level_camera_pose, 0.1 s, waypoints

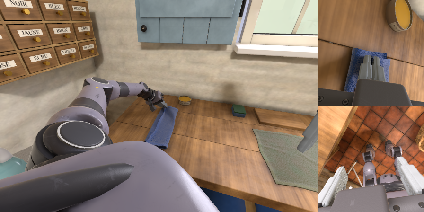R 271 176 125, 0 100 0, 45 0 -89, 94. L 34 447 745, 61 70 38, 79 -55 -26, 4. Camera 489, 0 52 86, 100 0 0
R568544281500600500545500411094 L508612436561570538579445474004

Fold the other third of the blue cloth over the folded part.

L508613436561570538579445475001
